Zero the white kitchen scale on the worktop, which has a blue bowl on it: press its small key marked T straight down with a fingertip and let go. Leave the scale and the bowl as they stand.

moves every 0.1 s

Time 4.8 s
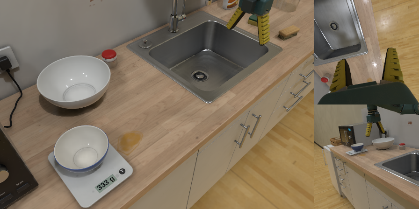C547 R572610429500600500566500425092e583575499

R500500500500500500488
R494500494499503500500
R485499485498508500479
R479498479497511501500
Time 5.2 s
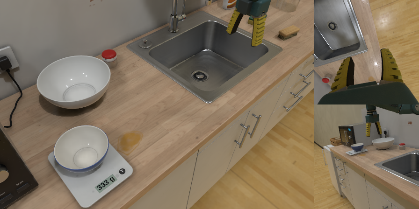C547 R567610425500600498561499420070e582575497

R477499477496511501485
R477499477496512501500
R476499477496512501483
R477498477495512501500
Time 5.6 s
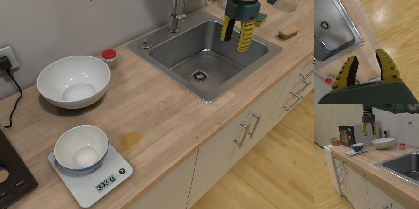C547 R557610415498600494546495411047e579572489

R477499478495512501483
R478499477496512501500
R478499477496511501482
R477498477496511501500
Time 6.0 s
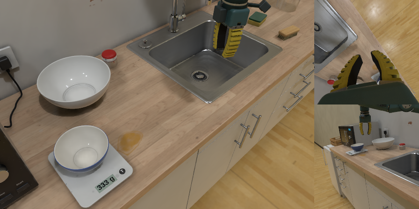C547 R548609406496599489531491405024e575569482

R477498477495512501483
R477498476495512501500
R478499476496512501483
R478499476496512501500
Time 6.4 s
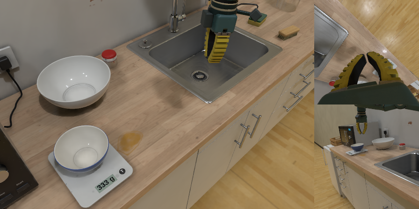C547 R538609396493599485513486402001e571563474

R478498478495512501500
R484499484496508501500
hold
R499500498499501500500
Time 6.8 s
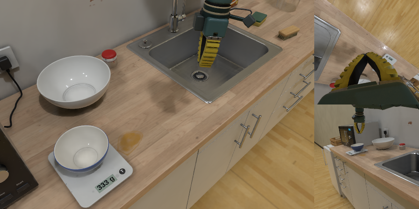C547 R533608390490598482504482402000e568559469

hold
hold
B503500500
B512500500
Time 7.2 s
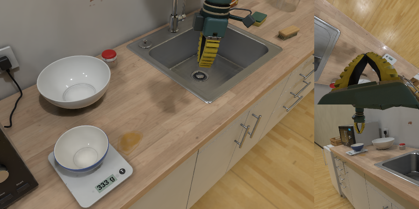C547 R532608390490598482504482402000e567559469

B525500500
B537500500
B547500500
B555500500
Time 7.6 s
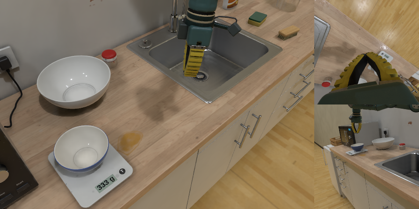C547 R520608379490598482504482402000e557559460

B562500500
B565500500
B566500499
B564500499
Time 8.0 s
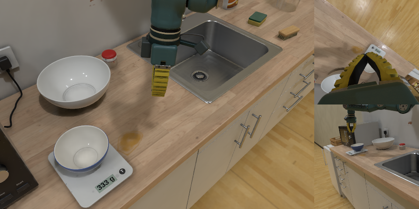C547 R499608360490598482504482402000e536559442

B561500500
B555500500
B547500500
B536500500
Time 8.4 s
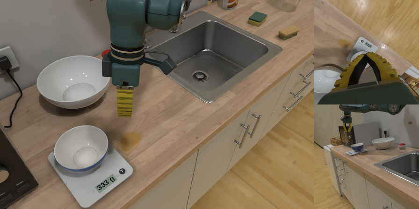C547 R482608345490598482504482402000e518559426

B525500500
B513500500
hold
hold
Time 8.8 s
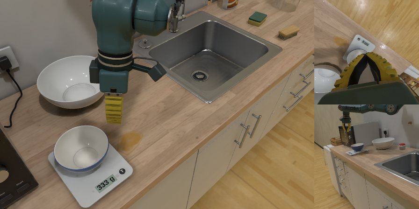C547 R478608342490598482504482402000e513559421

hold
hold
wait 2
R500504500e500504500
R500511500e500511500
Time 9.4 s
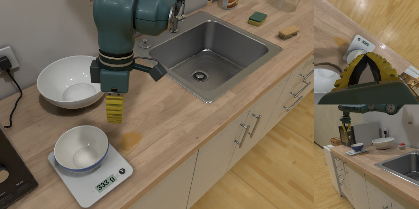C547 R478609342490598481504482402000e513560421

R500519500e500518500
R500524500e500522500
R500525500e500523500
R500523500e500522500
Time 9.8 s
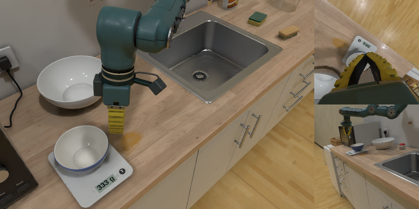C547 R478618342490598482504482402000e513569421

R500520500e500521500
R500521500e500521500
R500520500e500520500
R500519500e500519500
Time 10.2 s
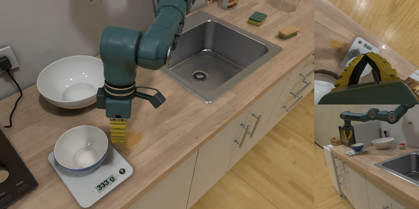C547 R478627342490598482504482402000e513578421

R500517500e500518500
R500517500e500518500
R500518500e500518500
R500518500e500517500
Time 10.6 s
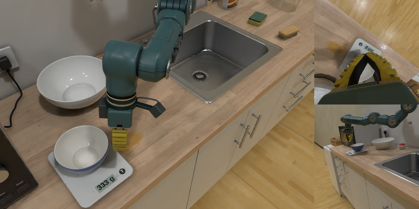C547 R478635342490598482504482402000e513585421

R500515500e500516500
R500510500e499514499
hold
hold
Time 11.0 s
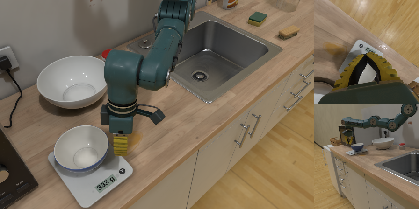C547 R478639342490598482504482402000e513591421

hold
hold
hold
R497510500500503501500
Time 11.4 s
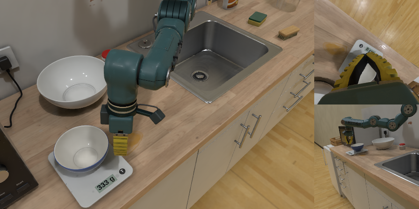C547 R478639342490598482504482402000e513591421

R494520499500507502500
R493526499500508502500
R492524498500508503500
R492524497500508503500
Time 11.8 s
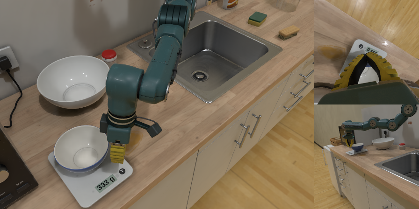C547 R475649342486598483494482402000e513594420

R494523496500507503500
R497520498499505502500
R499516499
R500515500500500500500
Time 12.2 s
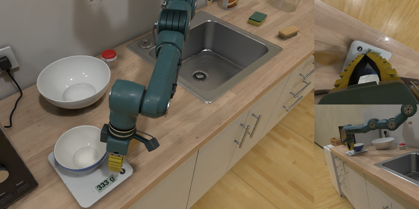C547 R474657341482597484487482403000e513596419

R501513499
R501509500
hold
hold
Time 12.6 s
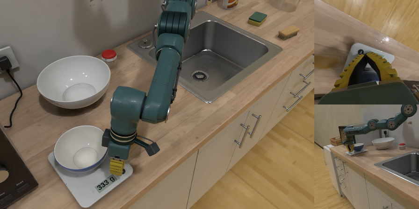C547 R474661341482597485487482402000e513597418

R499504499
R498509500
R498511500
R499510500
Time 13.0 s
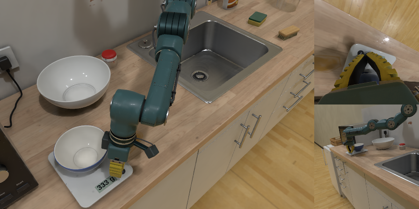C547 R473664341482597485487482402000e513598418

R500508500
R499505500
R499505500
R499506500
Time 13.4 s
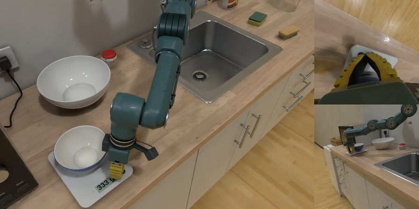C547 R473666340482597485487482402000e513598417

R499507500
R499509500
Re501523504
Re500523505
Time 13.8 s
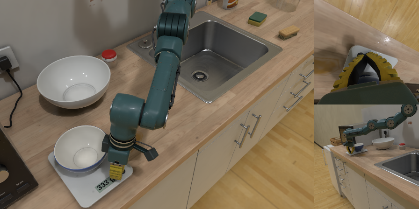C547 R473666340482597485487482402000e513598417

hold
hold
R499501501e501508505
R500492501e501512507
R499479501
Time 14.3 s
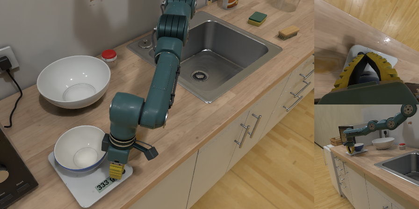C547 R473665341482597485487482402000e513600418

R499471500
R500478499
R501493501
hold
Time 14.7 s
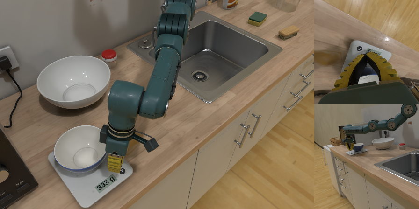C547 R473657341482597485487482402000e513599419

hold
hold
hold
hold
hold
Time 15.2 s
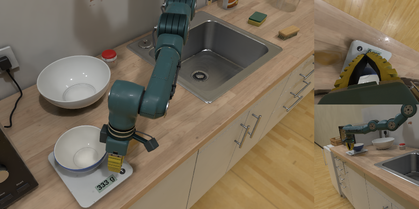C547 R473657341482597485487482402000e513599419

hold
hold
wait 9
R504481502
R509464504500500500523
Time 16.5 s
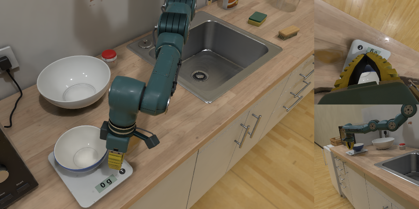C547 R474651341482597484487482403000e513599419

R511461504
R510470505500500500540
R510472505500500500534
R510472505501500500540
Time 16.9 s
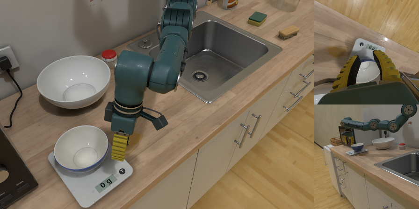C547 R479638343482597484487481403045e516597421

R509472505501500499531
R509472505500500499540
R509473505
R509474504501500500500
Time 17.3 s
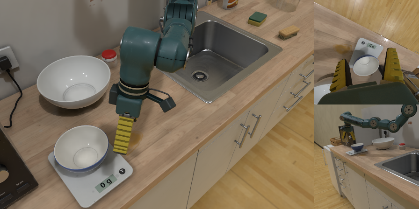C547 R483626345482597484487481403092e517593422

R505483502
Re501509496
R500501501
hold
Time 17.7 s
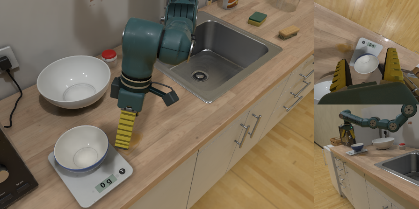C547 R484623346482597484487482402092e518593421

hold
hold
hold
hold
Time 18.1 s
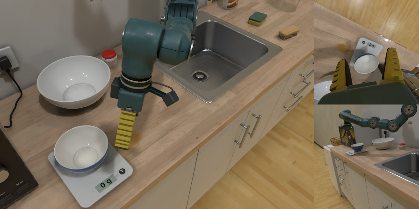C547 R484623346482597484487482402092e518593421

hold
hold
